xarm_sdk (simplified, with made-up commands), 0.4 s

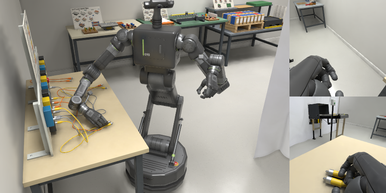R 456 -171 5, -37 46 -81, 52 82 23, 12, tips 17 28 106, 17 66 107, 6 43 74, -10 40 66, -22 39 59. L 364 356 236, 29 -48 -83, -86 -50 -1, 12, tips 17 -28 106, 18 -67 108, 6 -43 74, -10 -40 66, -21 -39 60. Base. Camera 1551 502 880, -82 -31 -48, -35 94 -2
right.set_servo_cartesian([456.1, -171.2, 4.6, 164.3, -32.9, 156.3])
right.set_gripper_position(103)
right.move_thumb(17.4, 27.8, 106.2)
right.move_index(17.4, 65.8, 107.1)
right.move_middle(5.9, 43.1, 74.4)
right.move_ring(-9.8, 39.9, 66.1)
right.move_little(-21.6, 39.0, 59.3)
left.set_servo_cartesian([364.1, 356.0, 235.9, -179.4, -34.2, -60.1])
left.set_gripper_position(103)
left.move_thumb(17.0, -28.1, 106.1)
left.move_index(17.6, -66.6, 107.8)
left.move_middle(5.8, -43.0, 73.8)
left.move_ring(-10.0, -40.3, 65.8)
left.move_little(-21.5, -39.3, 59.7)
base.move(0.0, 0.0, 0.0)

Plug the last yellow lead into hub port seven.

right.set_servo_cartesian([451.6, -176.8, 2.3, 164.6, -32.2, 158.6])
right.set_gripper_position(105)
right.move_thumb(17.4, 27.7, 106.3)
right.move_index(17.1, 66.3, 107.5)
right.move_middle(5.8, 43.3, 73.9)
right.move_ring(-9.8, 40.3, 65.5)
right.move_little(-21.1, 39.1, 58.5)
left.set_servo_cartesian([364.0, 356.0, 235.9, -179.5, -34.2, -60.1])
left.set_gripper_position(105)
left.move_thumb(17.0, -28.1, 106.2)
left.move_index(17.6, -66.5, 108.0)
left.move_middle(5.8, -43.3, 73.4)
left.move_ring(-10.0, -40.5, 65.8)
left.move_little(-21.3, -39.0, 59.8)
